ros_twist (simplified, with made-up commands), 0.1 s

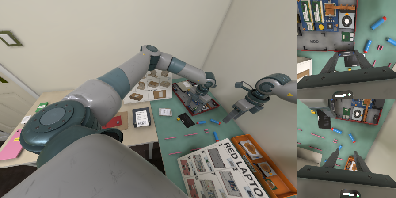R 642 -123 153, 1 0 -100, 87 -50 1, 60. L 653 83 61, 0 -1 -100, -34 -94 1, 69. Base. Head 40 49. Camera 117 50 659, 50 43 -75, 64 -76 0

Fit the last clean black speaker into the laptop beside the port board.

right_twist: {linear: {x: 0.000, y: 0.000, z: 0.000}, angular: {x: 0.00, y: 0.00, z: 0.00}}
right_gripper: {position: 0.060}
left_twist: {linear: {x: 0.037, y: 0.011, z: -0.016}, angular: {x: -0.01, y: 0.00, z: -0.29}}
left_gripper: {position: 0.059}
cmd_vel: {linear: {x: 0.000, y: 0.000}, angular: {z: 0.00}}
head: {pan: 0.00, tilt: 0.00}
